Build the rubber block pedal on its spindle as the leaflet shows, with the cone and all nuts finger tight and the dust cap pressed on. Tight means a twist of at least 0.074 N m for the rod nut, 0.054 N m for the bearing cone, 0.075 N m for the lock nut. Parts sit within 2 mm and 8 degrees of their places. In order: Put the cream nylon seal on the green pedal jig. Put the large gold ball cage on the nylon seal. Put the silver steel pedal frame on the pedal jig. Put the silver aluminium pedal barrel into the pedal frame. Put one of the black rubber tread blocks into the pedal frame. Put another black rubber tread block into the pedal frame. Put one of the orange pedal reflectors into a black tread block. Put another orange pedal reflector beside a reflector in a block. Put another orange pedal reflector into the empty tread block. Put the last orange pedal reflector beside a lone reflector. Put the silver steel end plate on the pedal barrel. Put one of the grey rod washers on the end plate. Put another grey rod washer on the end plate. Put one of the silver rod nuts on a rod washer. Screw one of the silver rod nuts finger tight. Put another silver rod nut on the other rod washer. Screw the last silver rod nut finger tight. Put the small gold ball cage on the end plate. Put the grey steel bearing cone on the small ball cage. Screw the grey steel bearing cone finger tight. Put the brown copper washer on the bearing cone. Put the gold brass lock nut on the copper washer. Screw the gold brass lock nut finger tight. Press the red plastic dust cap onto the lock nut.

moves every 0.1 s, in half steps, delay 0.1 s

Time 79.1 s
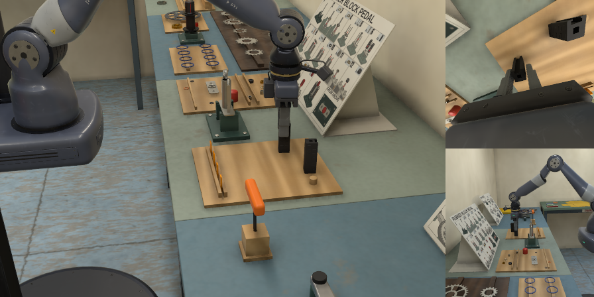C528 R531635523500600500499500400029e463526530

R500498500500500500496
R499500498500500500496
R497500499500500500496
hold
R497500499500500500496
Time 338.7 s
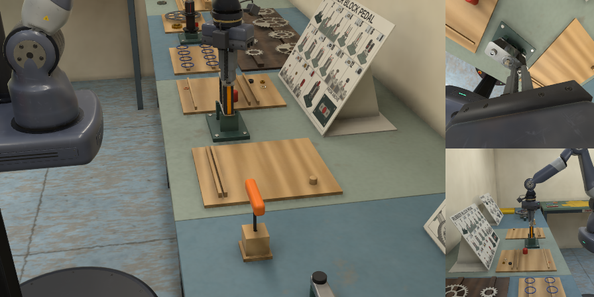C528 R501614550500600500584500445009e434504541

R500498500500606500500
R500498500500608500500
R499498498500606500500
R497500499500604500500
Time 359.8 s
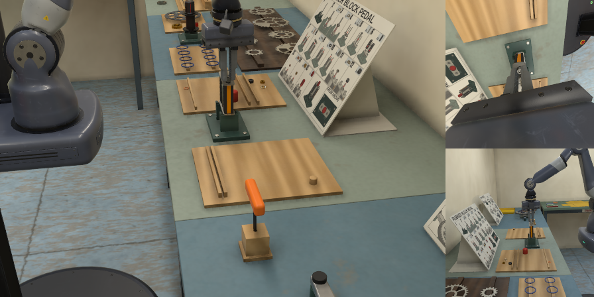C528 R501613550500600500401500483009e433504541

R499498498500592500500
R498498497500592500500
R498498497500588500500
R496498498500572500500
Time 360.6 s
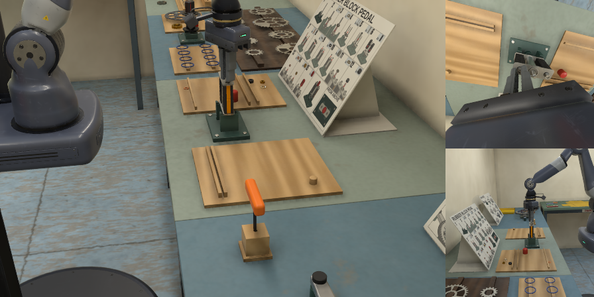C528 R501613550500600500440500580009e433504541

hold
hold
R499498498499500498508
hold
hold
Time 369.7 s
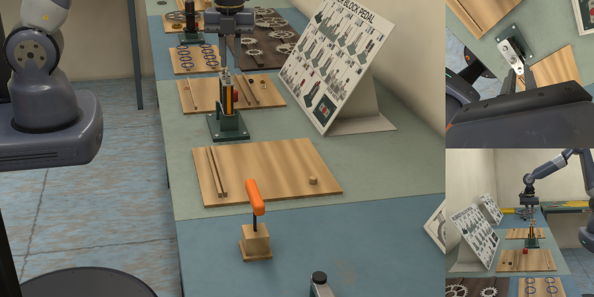C528 R503606554500600500599500488023e432504543

R533506574500484500500
R531512575500486500500
R529522575502490499500
R527530576502492499504
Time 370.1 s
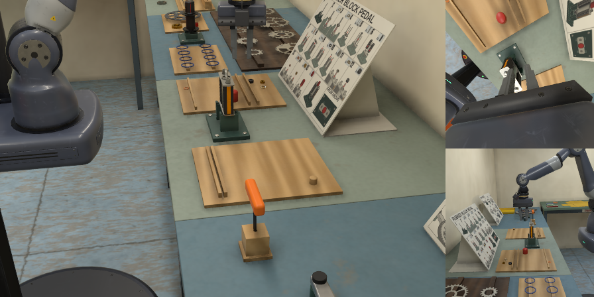C528 R510607570500600499600500499023e439508549

R524534575502492499500
R524534575500492500500
R527534576500492500500
R529536575502492499500
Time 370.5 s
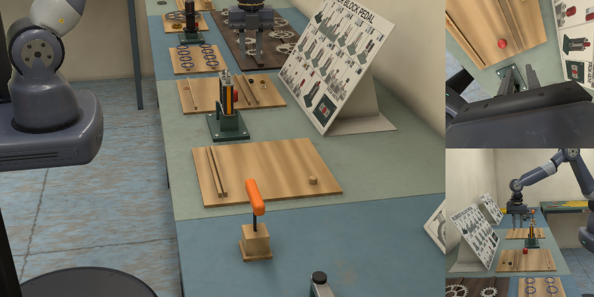C528 R516614587500600499600500505027e448515559

R526536574502492499500
R523534574502494499500
R520536573502494499500
R519536567502492499500
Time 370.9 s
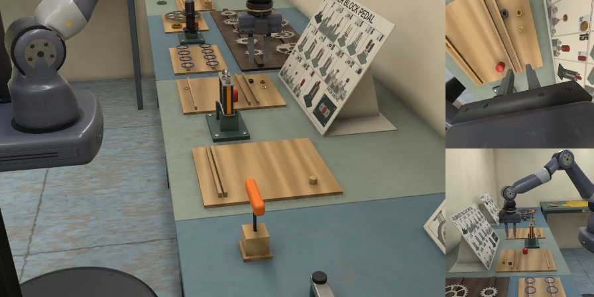C528 R522622604500600499599500511027e456526569

R518534555502494499500
R515532543500496500500
R509536528
R502538513502498499500
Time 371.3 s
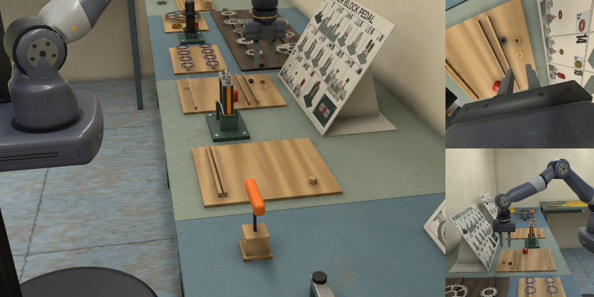C528 R527630617500600499599501515027e461537577

R499540503
R497538499
R497534499
R497522499
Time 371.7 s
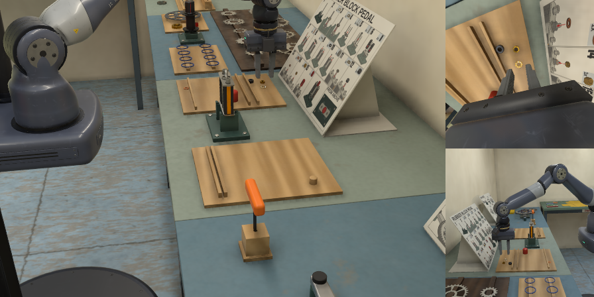C528 R527640619500600500599500516027e463542579

R496514498
R496510498
R499508498
R499508498
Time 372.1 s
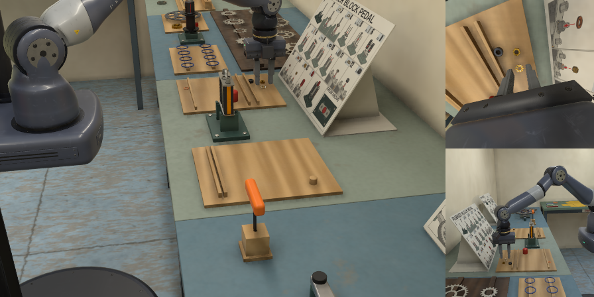C528 R527644619500600500599500516027e464544580

R499508498
R499506498
R499502498
R499500498
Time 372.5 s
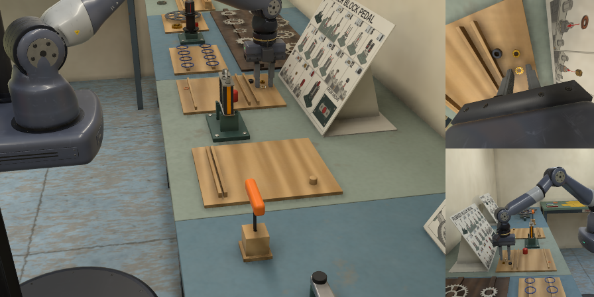C528 R527646619500600500599500516027e465545580

hold
hold
R498498497
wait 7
R498500497
R498502497
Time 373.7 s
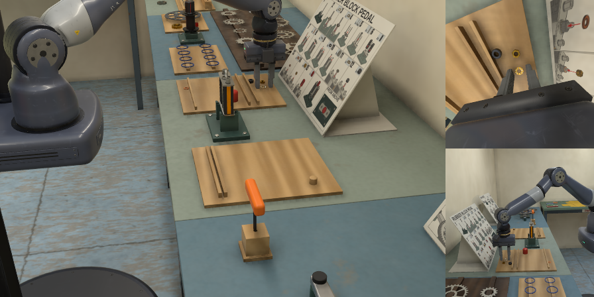C528 R527646619500600500599500516027e465545580

hold
R498500497500500500497
hold
hold
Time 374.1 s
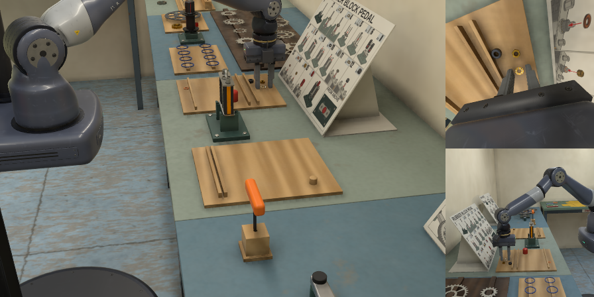C528 R527647619500600500599500516024e465545580

R497500499500500500497
hold
R499500498500500500497
hold
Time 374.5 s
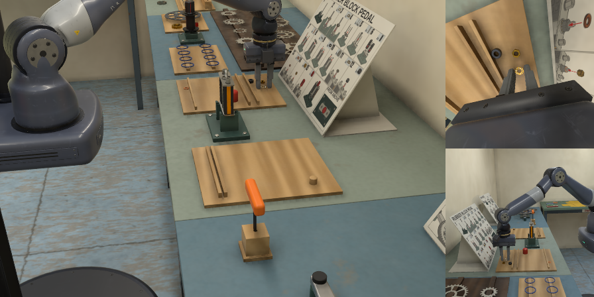C528 R527647619500600500599500516018e465545580

R498500497500500500497
hold
R499500498500500500497
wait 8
R496494498
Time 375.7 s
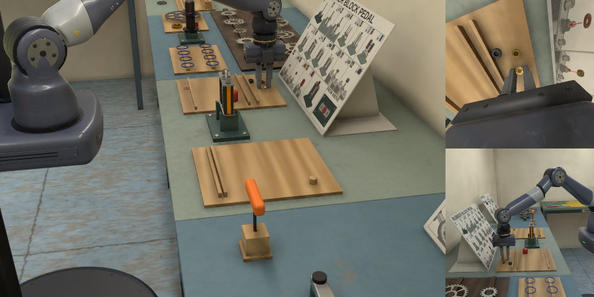C528 R527647619500600500599500516016e465546580

R496486498
R497472499
R499458498
R497446492
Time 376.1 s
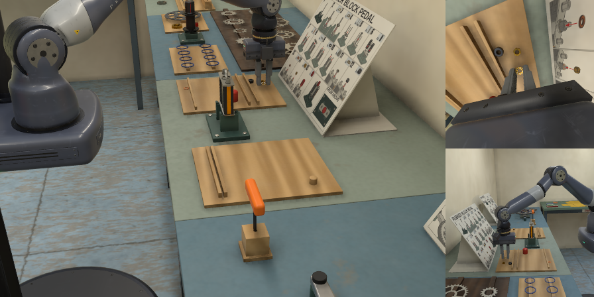C528 R526643619500600500599500516016e464544580

R494440480
R487438458
R480440439
R478446428
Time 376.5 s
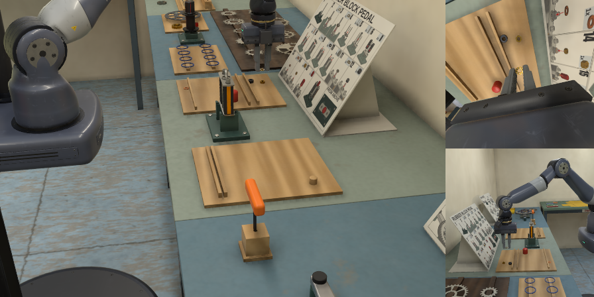C528 R524630613500600500599500516016e460535576

R474450426
R476452425
R478452424
R476454422
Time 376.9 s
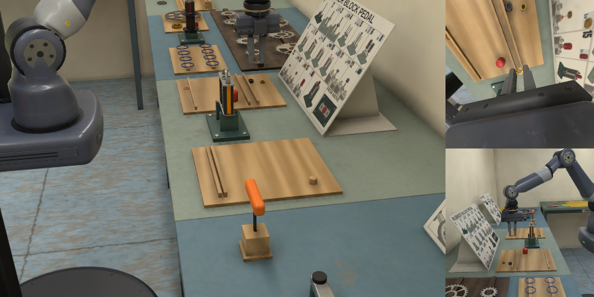C528 R520619597500600500599500516016e453522565

R478454424
R478456428
R478458431
R479464437
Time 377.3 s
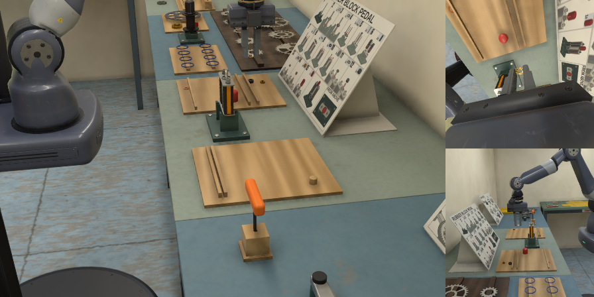C528 R515610581500600500599500516016e445513556

R479470444
R479480454
R474488462
R472496466
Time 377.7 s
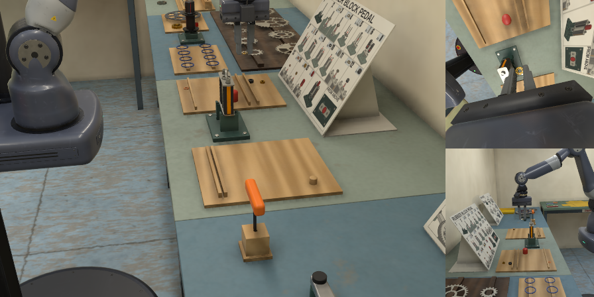C528 R510604569500600500599500516016e438508549

R473500467
R473502467
R473502470
R474502472
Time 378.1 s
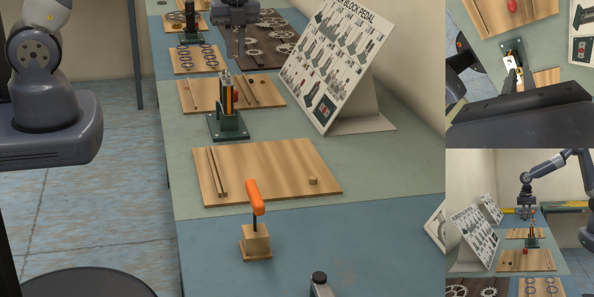C528 R504604563500600500599500516016e433505546

R478502471
R483504478
R488506486
R494506492
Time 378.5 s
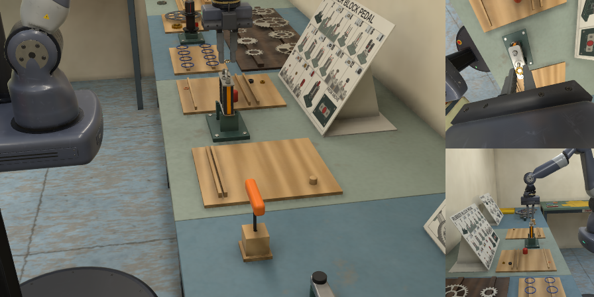C528 R500605557500600500599500516016e430503544

R497508495
R498508497
R499508498
R500506500
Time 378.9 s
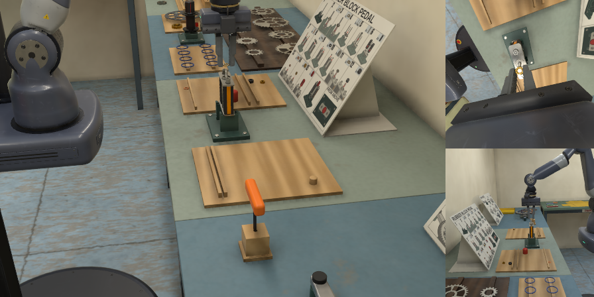C528 R500607557500600500599500516016e430503543

R498506501
R497504499
hold
hold
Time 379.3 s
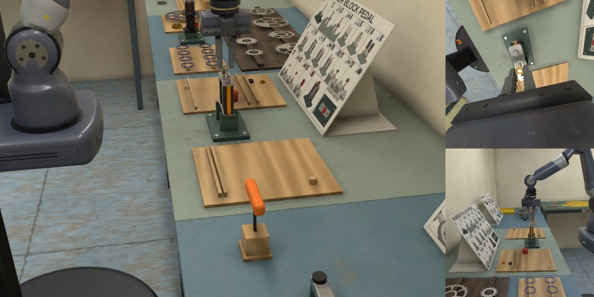C528 R500609557500600500599500516016e430503543

R499500498
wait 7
R500500500
hold
R500502500
R499502498
R499502498
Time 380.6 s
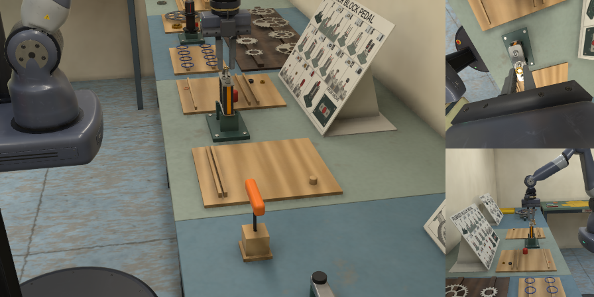C528 R500609557500600500599500516016e431503544

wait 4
R499500498
hold
R499502498
hold
R499502498
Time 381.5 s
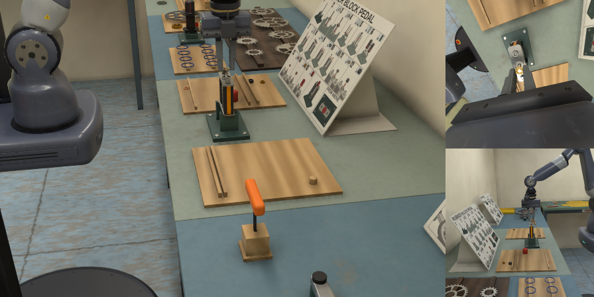C528 R500610557500600500599500516016e431504544

R497502499
hold
R499500498
hold
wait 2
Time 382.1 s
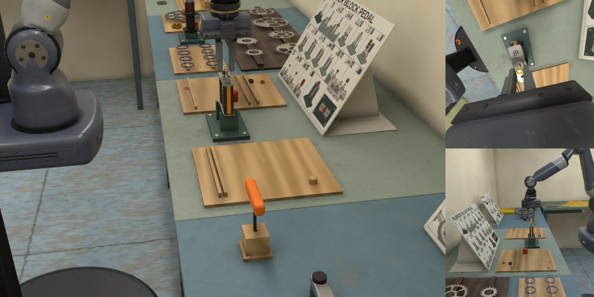C528 R500610557500600500599500516016e431504544

R499500498
R499502498
R499504498
R497506499
R497506499
R499508498
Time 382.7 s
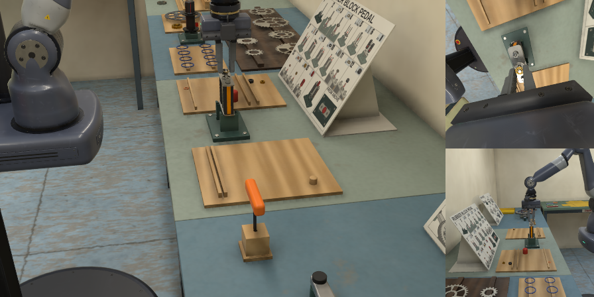C528 R500611557500600500599500516016e432504544

R498508497
R498506497
R498506497
R496506498
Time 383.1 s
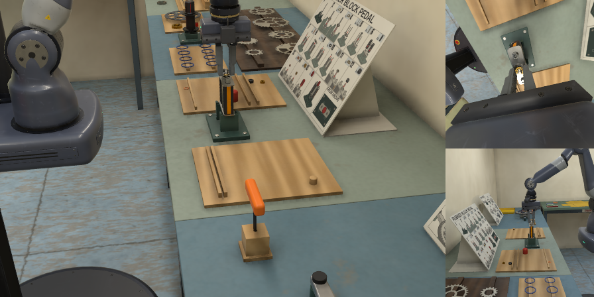C528 R500613557500600500599500516016e433504544

R496504498
R497502499
hold
hold
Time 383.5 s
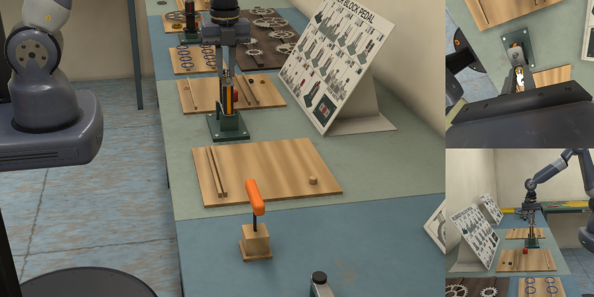C528 R500614557500600500599500516016e433504544

hold
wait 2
R499500498500500500510
hold
hold
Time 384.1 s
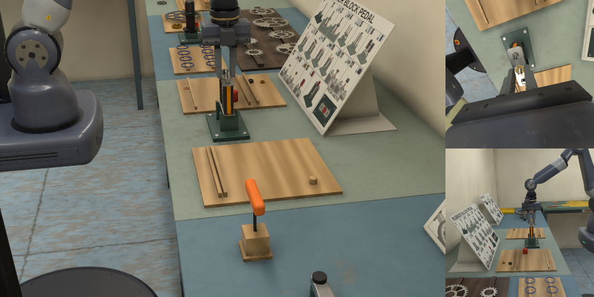C528 R500614557500600500599500516020e433504544

R499498498
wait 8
R500494500
R500486500
R498474501
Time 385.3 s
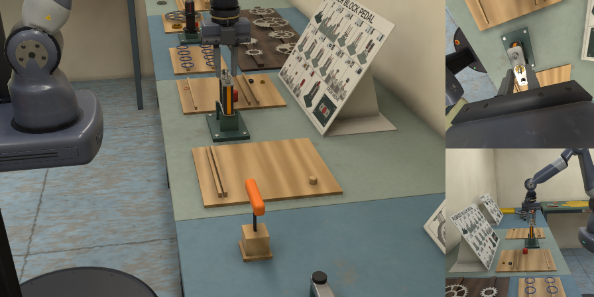C528 R500613557500600500599500516026e433504544

R499464506500498500500
R502466518500490500500
R508472533500482500500
R511484545500476500500
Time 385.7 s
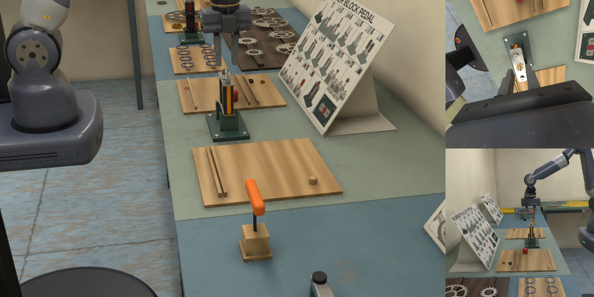C528 R500607559500600500598500519026e430503544

R514496553500470500500
R512504557501466502500
R513506559501466502500
R515508555502468499500
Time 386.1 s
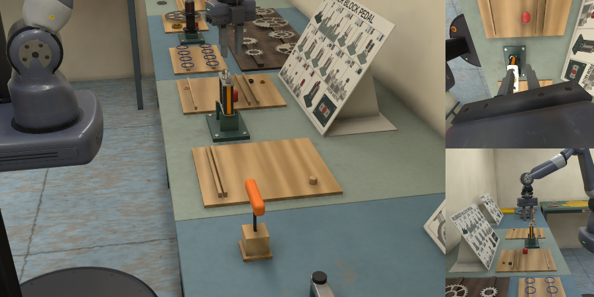C528 R503606572499600500590501543026e433505548

R516514552502468499500
R513518552500466500500
R511520553500466500500
R511520553502466499500
